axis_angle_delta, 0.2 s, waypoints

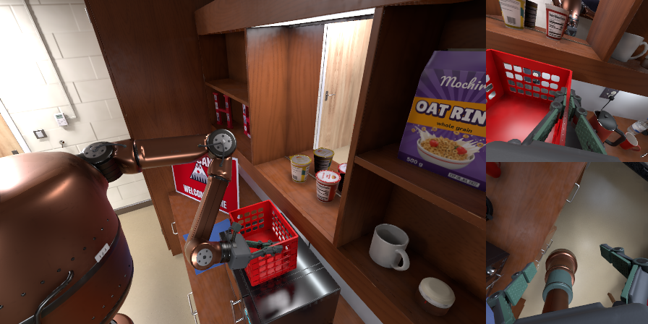R 575 -249 1165, 0 0 -100, 0 -100 0, 138. L 566 359 1244, 69 63 -36, 67 -74 0, 5. Camera 694 -161 1885, -35 80 -49, 93 36 -7

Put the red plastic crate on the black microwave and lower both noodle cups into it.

right position: 0.0 0.0 0.0
left position: 0.4 0.5 -3.0; rotation: 0.00 0.95 -0.31 0.7; gripper: 0.0
